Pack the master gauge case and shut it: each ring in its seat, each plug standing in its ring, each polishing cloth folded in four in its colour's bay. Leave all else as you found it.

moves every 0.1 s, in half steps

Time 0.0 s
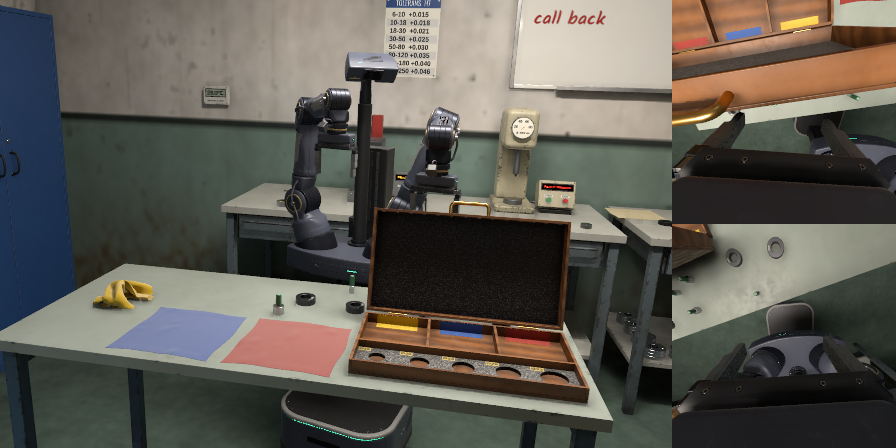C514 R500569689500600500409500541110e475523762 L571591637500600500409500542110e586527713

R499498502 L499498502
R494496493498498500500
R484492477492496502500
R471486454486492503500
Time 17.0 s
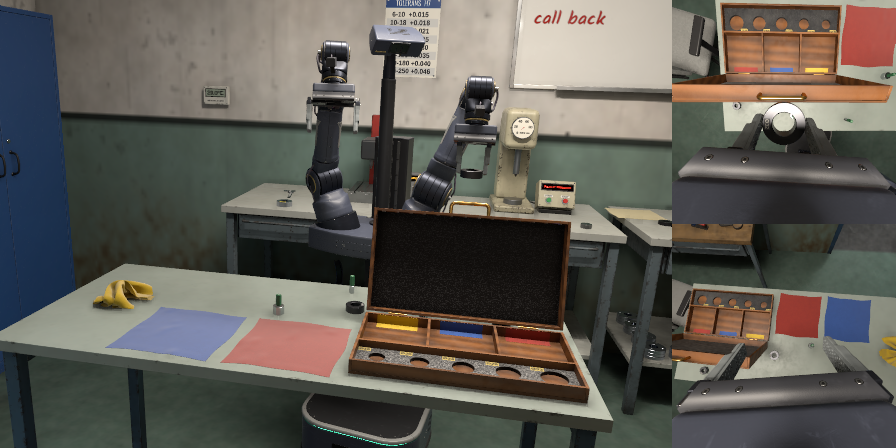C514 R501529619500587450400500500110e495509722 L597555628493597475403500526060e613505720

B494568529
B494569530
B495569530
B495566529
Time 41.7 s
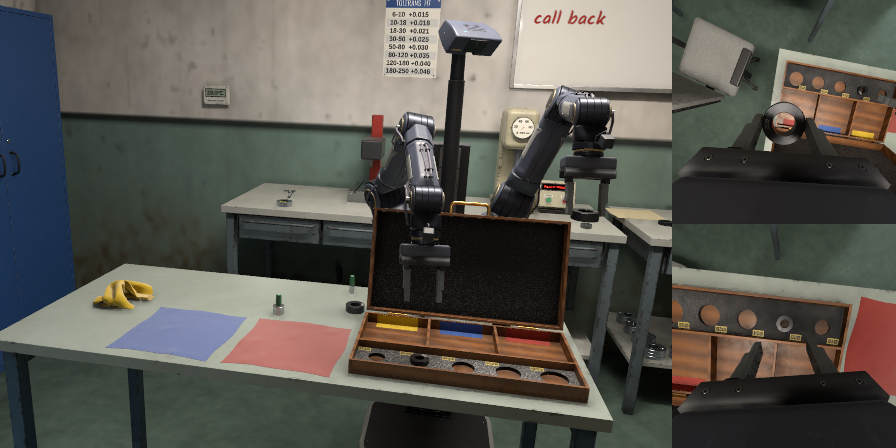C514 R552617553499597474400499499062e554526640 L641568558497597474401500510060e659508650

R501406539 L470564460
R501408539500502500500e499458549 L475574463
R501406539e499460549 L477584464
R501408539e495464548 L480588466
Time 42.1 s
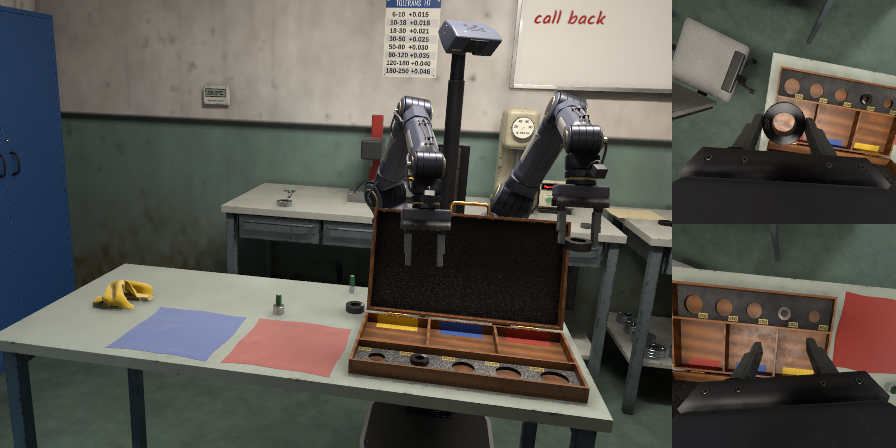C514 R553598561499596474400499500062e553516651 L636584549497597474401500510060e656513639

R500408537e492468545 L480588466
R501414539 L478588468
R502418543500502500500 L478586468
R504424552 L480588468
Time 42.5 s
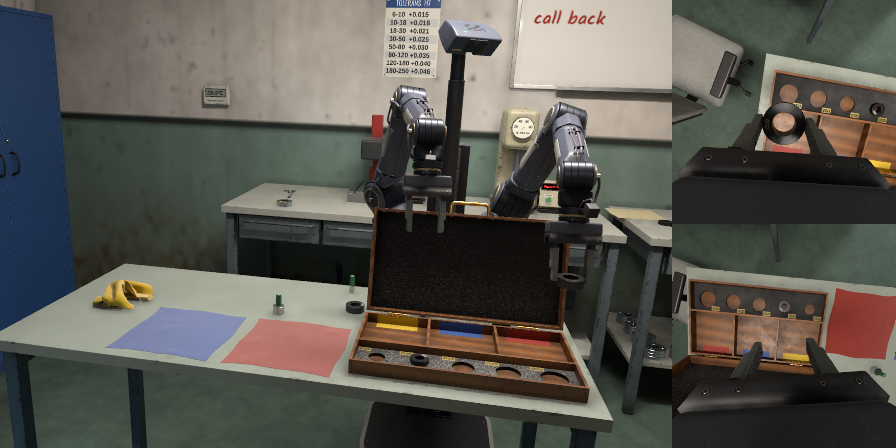C514 R553579569499596474400499501062e551509662 L631603541497597474401500510060e652519628

R508430560 L483586465
R509438566 L484584467
R511442571502498500500 L482578469
R511448582 L484566475
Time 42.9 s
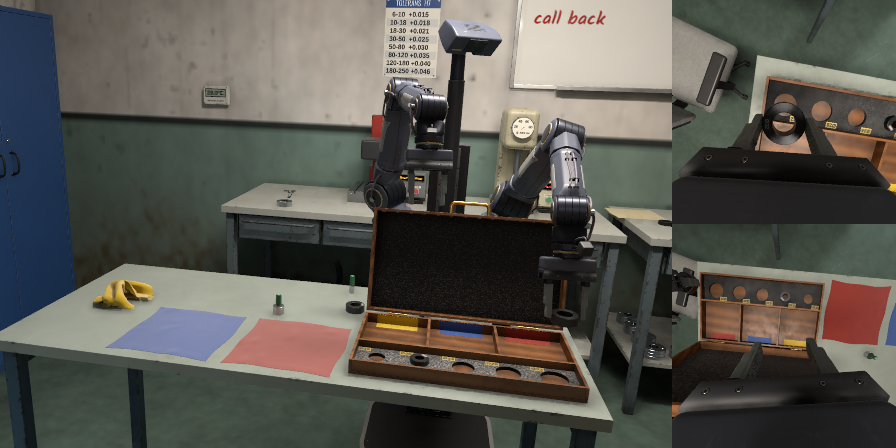C514 R555566581499596474400499500062e547503675 L627622534497597474401500510060e647530617

R510456588500498500500 L488546482
R510462594500498500500 L494522491
R508464595500496500500 L498506499
R506472577 L499496502
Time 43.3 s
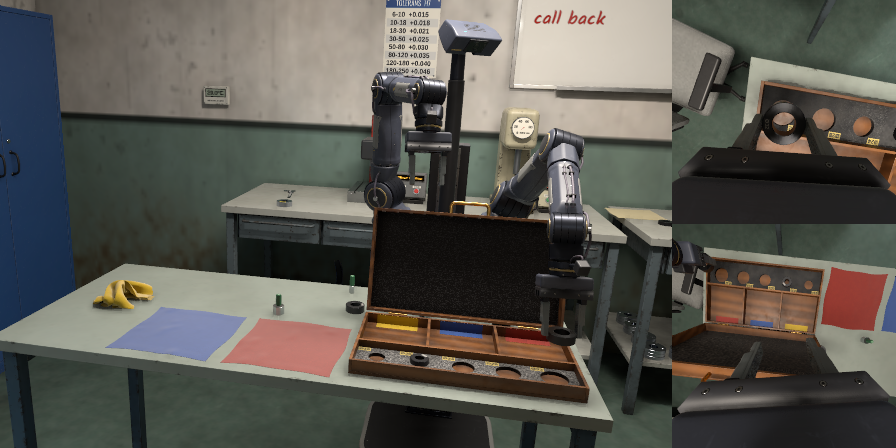C514 R557558600500596473400500499062e537500691 L626628531497596474401500510060e645535613

R504480559
R501490531
R501496512
hold
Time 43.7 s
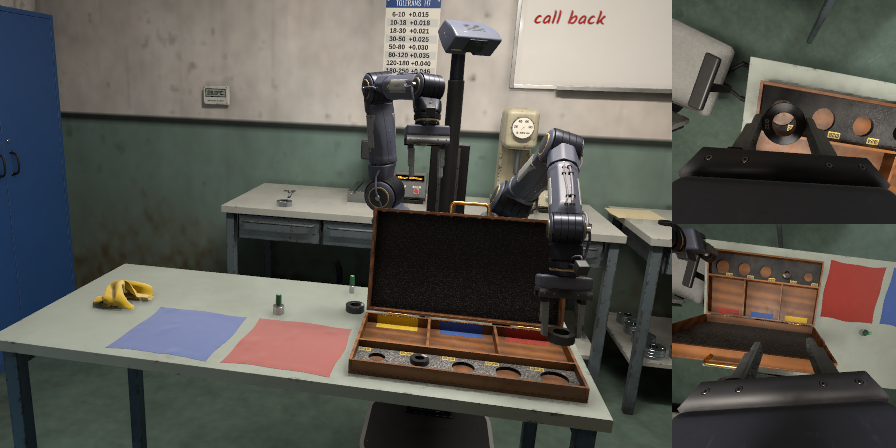C514 R558555607500596474400500498062e532500697 L626628531497596474401500510060e645535613

hold
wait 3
R501498504
hold
hold
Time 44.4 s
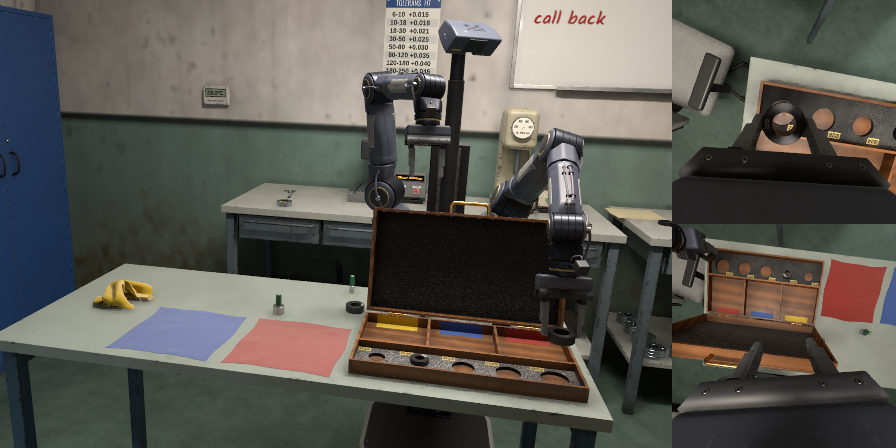C514 R558555607500597474400500498062e532500696 L626628531497596474401500510060e645535613

hold
L500512502500502500500
L500528502500504500500
R500500502 L500548502500508500500
L500556502500510500500
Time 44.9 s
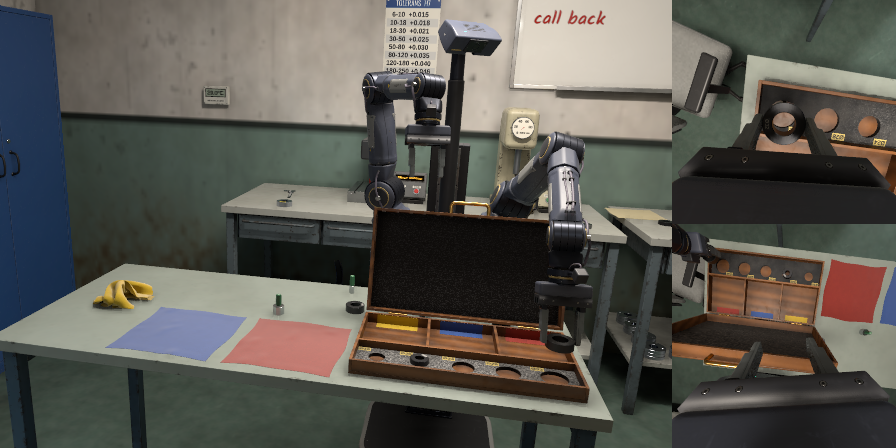C514 R558555607500597474400500498062e532500696 L626634531496596474401500513060e646537611

L501560506500510500500
L501552504500508500500
L499542504
L499534502
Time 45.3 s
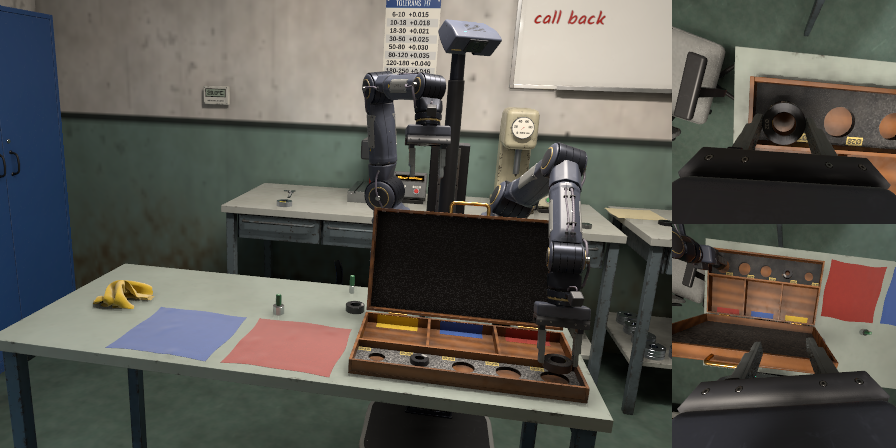C514 R558555607500597474400500498062e532500696 L626646531495597475402500519060e646544607

Re510500500 L499522502
L499516502
hold
L500498502
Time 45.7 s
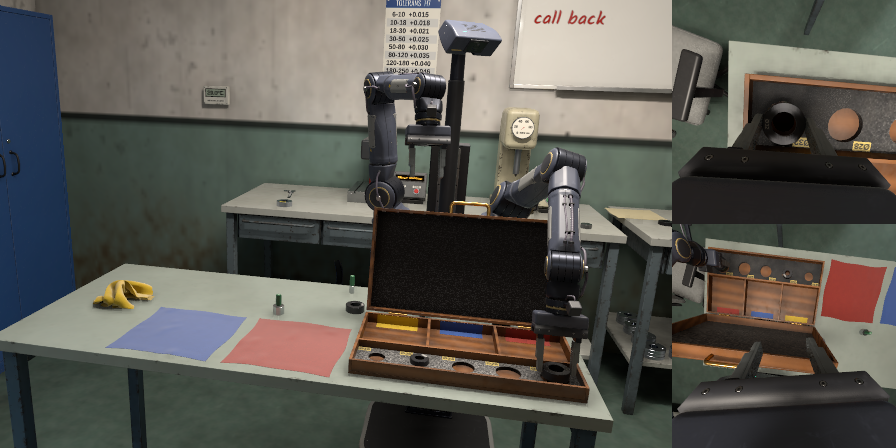C514 R558555607500597474400499498062e533500697 L626650531495597475402500519060e646546606

hold
hold
L499498504
L499502504
L499504504
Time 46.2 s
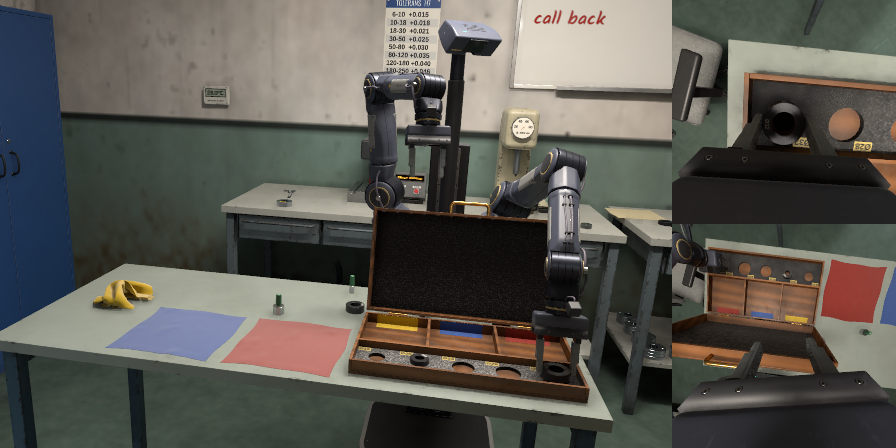C514 R558555607500597474400500498062e533500697 L626651531495597475402500519060e646546606

L499504504
L499504504
L500504502
L500504502
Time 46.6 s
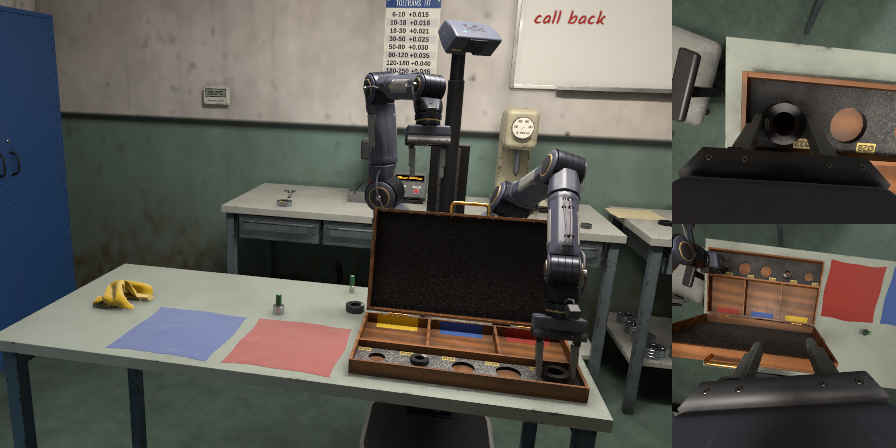C514 R558555607500597474400500498062e533500697 L626653532495597475402500519060e645547606

L500502502
hold
L500498502
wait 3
L500500502500500500515
L500500502500500500506
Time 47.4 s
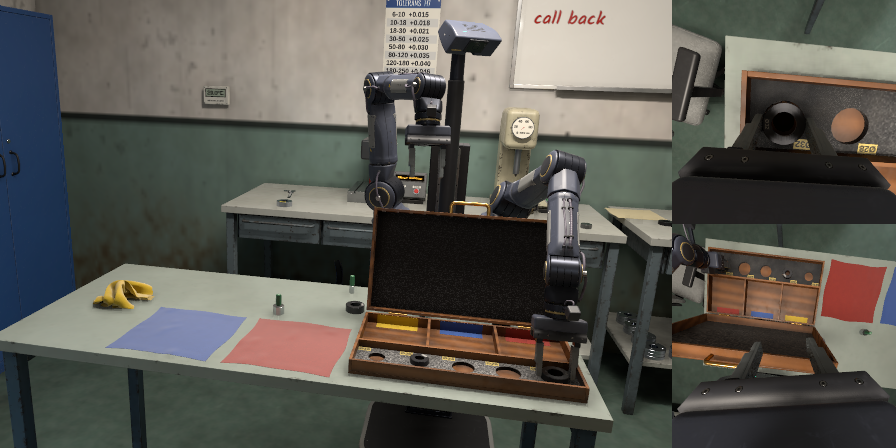C514 R558555607500597474400500498062e533500697 L626653532495597475402500519060e645548605

hold
hold
hold
hold
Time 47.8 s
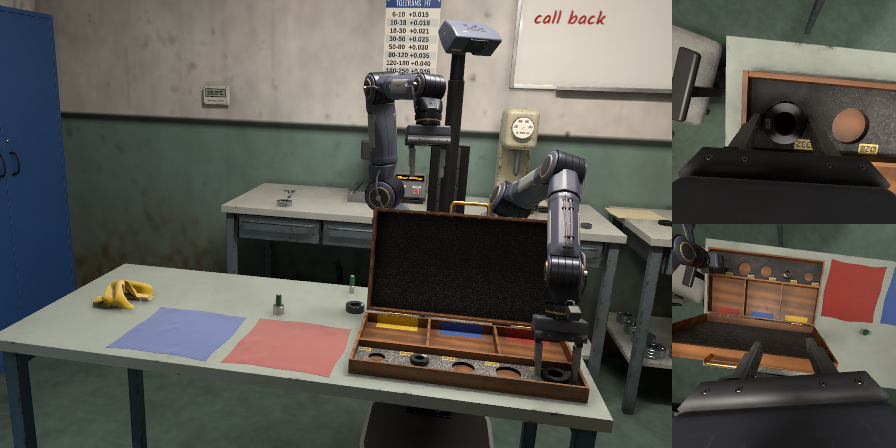C514 R558555607500597474400500498062e533500697 L626653532495597475402500519066e645548605

hold
hold
L500486500
L500470500
L500446502
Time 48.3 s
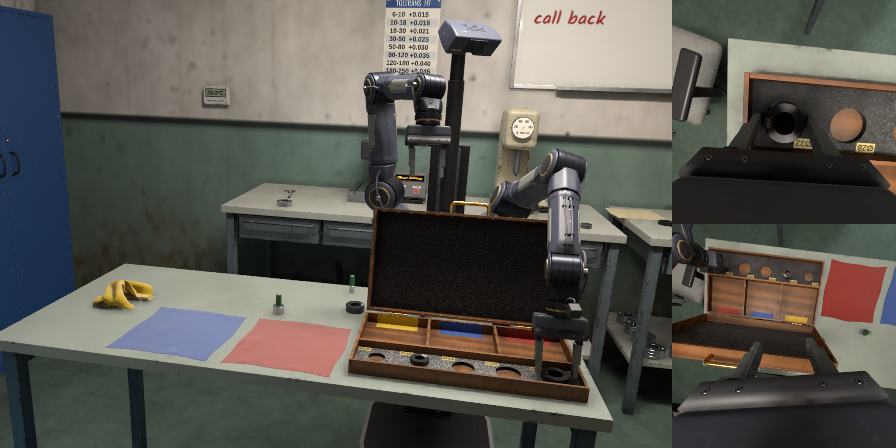C514 R558555607500597474400500498062e533500697 L626651531495597475402500519066e646546606

L502432508
L505416513
L509412520
L511416522
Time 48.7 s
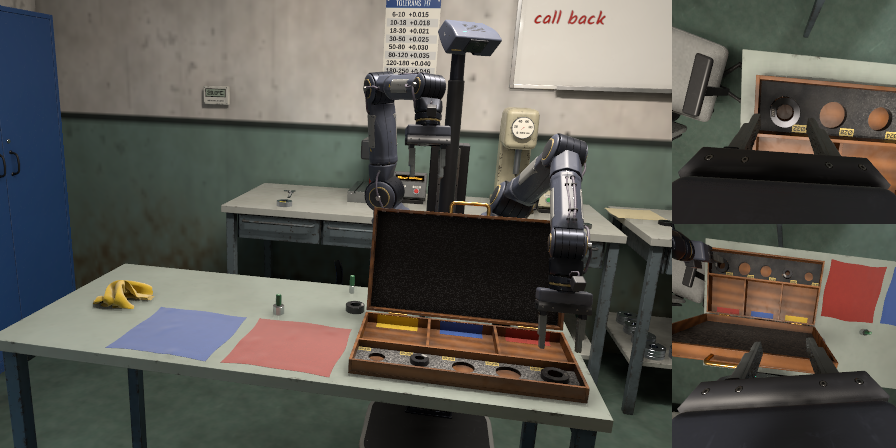C514 R558555607500597474400500498062e533500697 L627635534495597475402500519066e648536612

L514420523
L517420527
L519416528
L519414530500500500500
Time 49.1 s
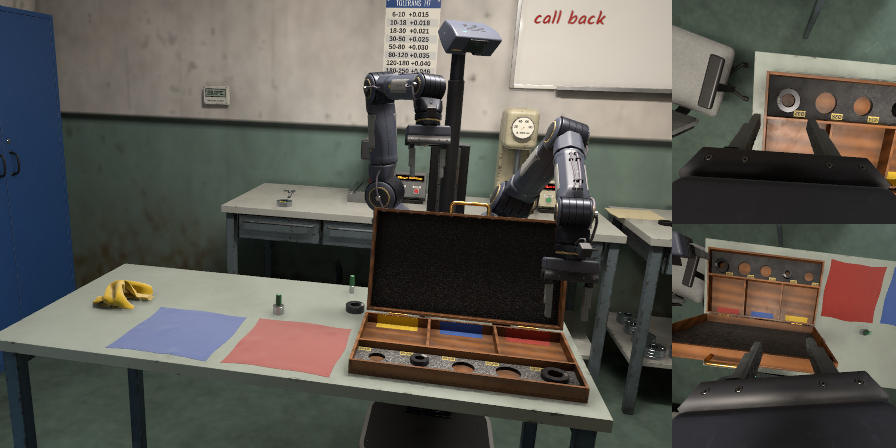C514 R558555607500597474400500498062e533500697 L630619539495597475402500519066e651526621

L521410528
L521412530
L519412528
L518410531
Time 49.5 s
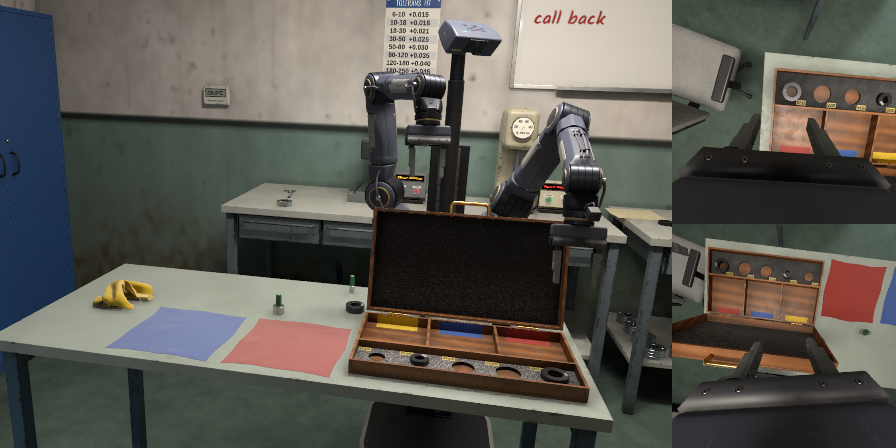C514 R558555607500597474400500498062e533500697 L635601544495597474402500519066e655518631

L518408535
L521410536
L523416536
L529420536
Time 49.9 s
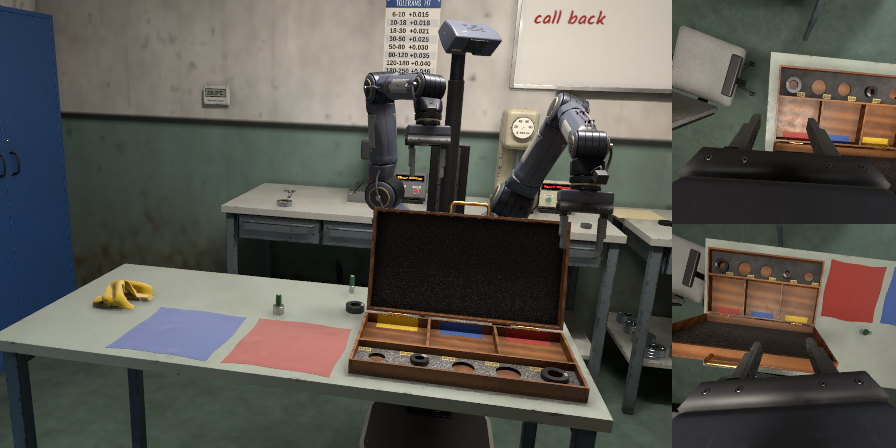C514 R558555607500597474400500498062e533500697 L639582551495596474402500519066e658512641

L534426541500500500505
L540432546
L543440550500498500503
L548446554500496500500
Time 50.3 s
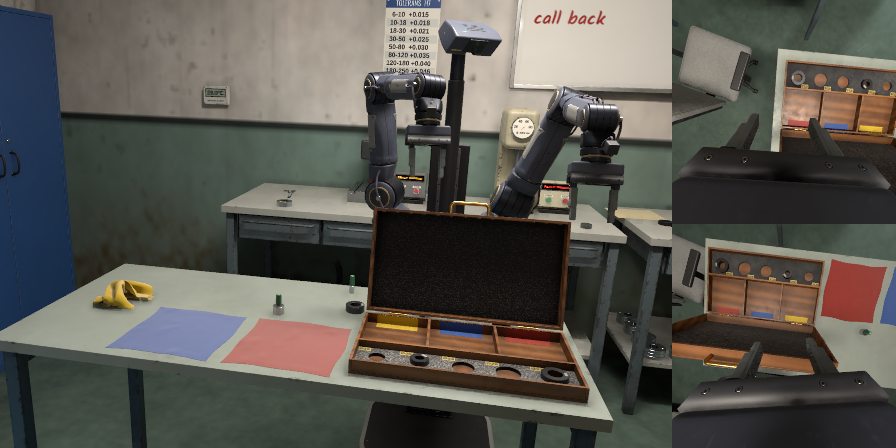C514 R558555607500597474400500498062e533500697 L647568560495596474402500518071e662508652

L551454558500494500500
L557460560
L560464564502496500504
L562468563502494500500
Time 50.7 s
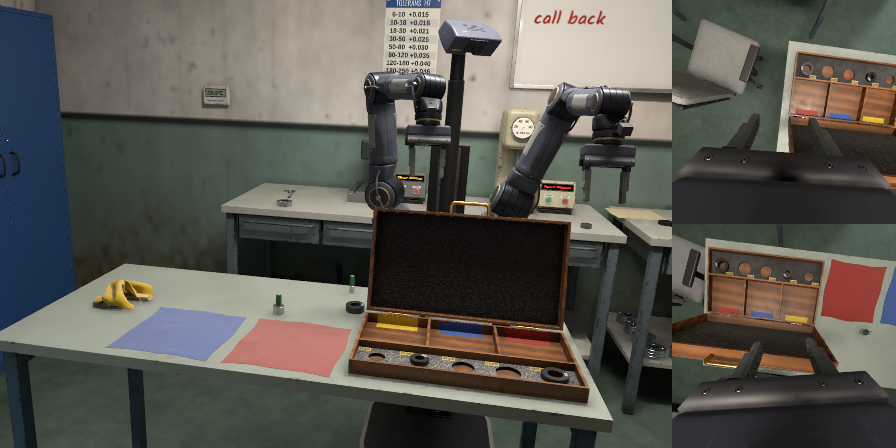C514 R558555607500597474400500498062e533500697 L659560572496596474401500515069e666505665

L565468567500494500506
L563468567500496500500
L561468566500496498500
L552474554501496498500
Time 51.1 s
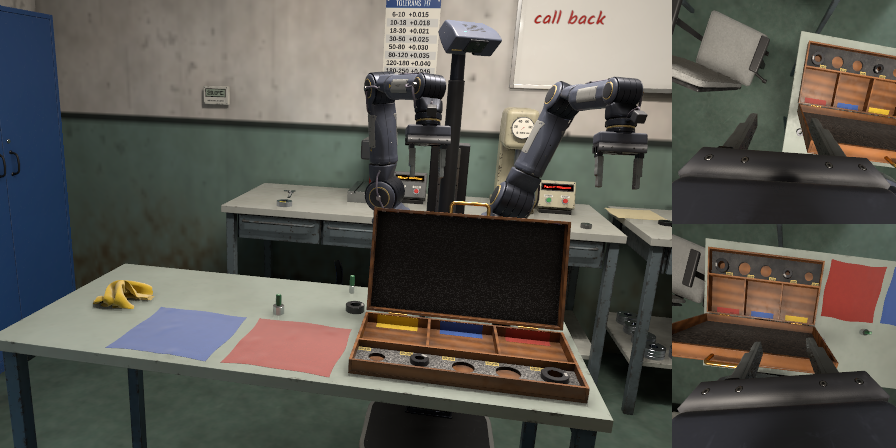C514 R558555607500597474400499498062e533500697 L672554585497596473401500512075e669505678

L537482536
L521488520
hold
hold
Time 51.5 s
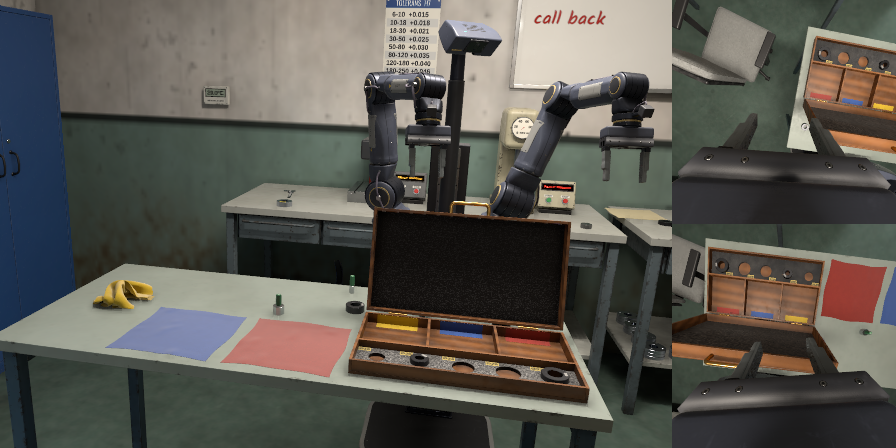C514 R558555607500597474400499498062e533500696 L677551590497597474401500511075e669505681

hold
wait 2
L497500505
hold
hold
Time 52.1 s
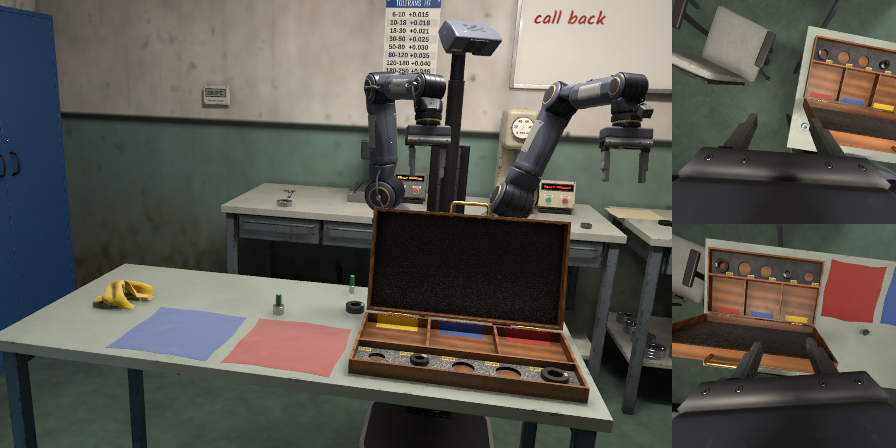C514 R558555607500597474400499498062e533500696 L677551590498597474401500511075e669505682

hold
B496500500
B485500500
B469500499
L500494510 B454499499
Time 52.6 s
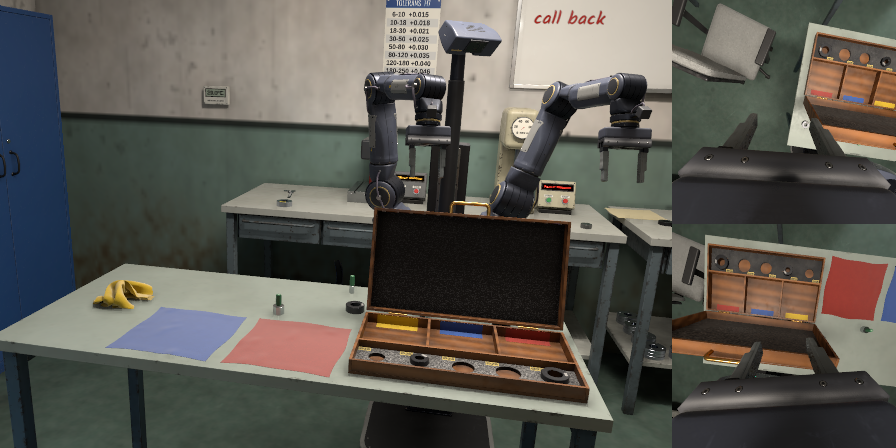C514 R559556612500597474400500498062e534500703 L678552594498597475401500511075e670505688

L501494512 B445499499
R497498505500500500500 B442499499
B446499499
B454499499
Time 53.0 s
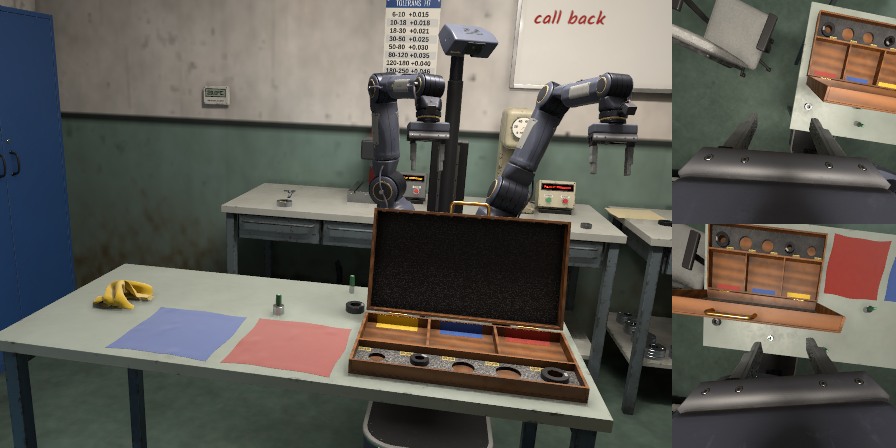C514 R563555636500596474400499498062e538500725 L682551619497596474401500511075e674505710

B465499499
B481500500
hold
hold
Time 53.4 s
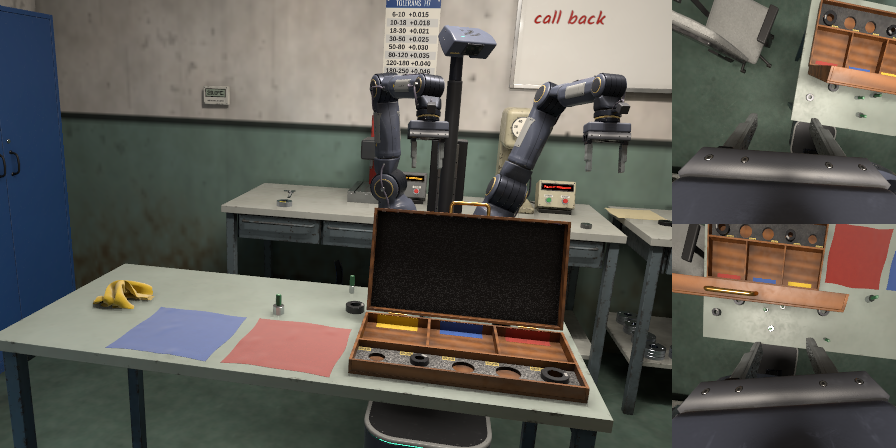C514 R565555646500596474400499498062e540500734 L683551628497596474401500511075e675505719

hold
hold
hold
hold
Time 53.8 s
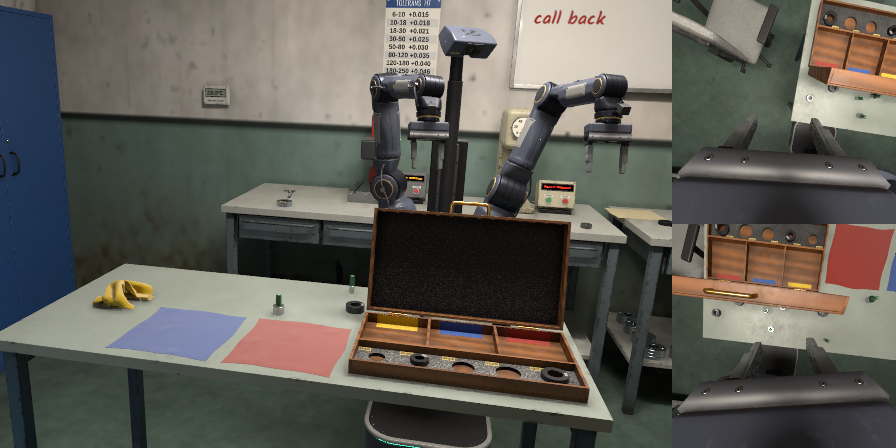C514 R564555645500597474400499498062e540500734 L683551627497597474401500511075e675505719

hold
R513512501500498500500
R531526501500496500500
R554544502500494500500
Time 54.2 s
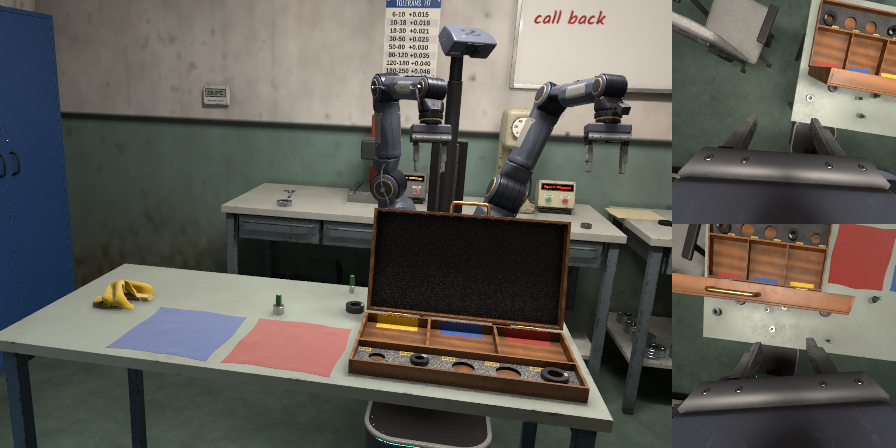C514 R568558645500597474400500497062e541500734 L683551627498597474401500511075e675505719

R566554503502492500503
R573560503502490500500
R570560502502490500500
R572562501502490500500
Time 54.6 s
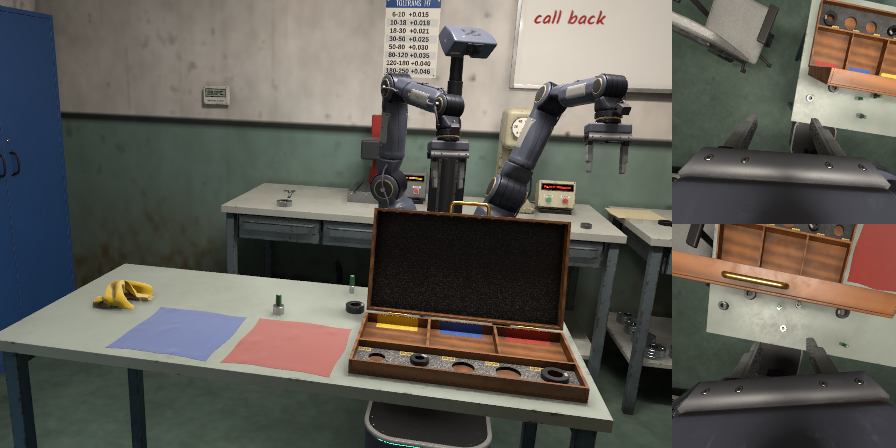C514 R582570645502597476400499491065e550500730 L683551627498597474401500511075e675505719

R572560501502490500495
R574562501500490498500
R574562501500490498500
R574562501502490500505e561516473
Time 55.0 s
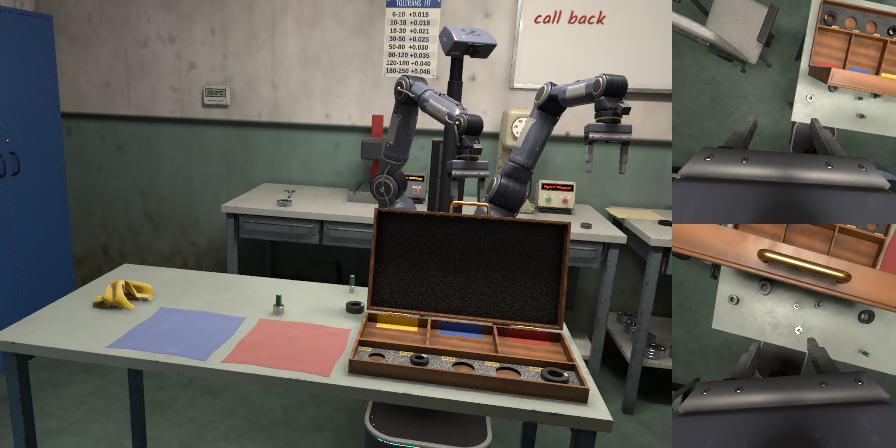C514 R598583644503597477401500484063e561502724 L683551627498597474401500511075e675505719

R570560500502490500500e561518473
R569564498500490498500e559522470
R566564493500490498500e556526466
R564566485
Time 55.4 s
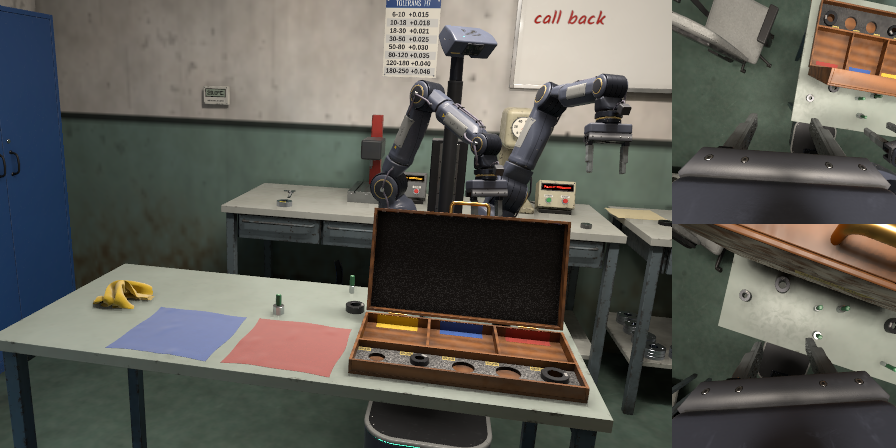C514 R612597643505597478403500477060e574506718 L683551627497597474401500511075e675505719

R562564475498498499500
R559568470495500497500
R556570468493500497500
R554570467493500497500
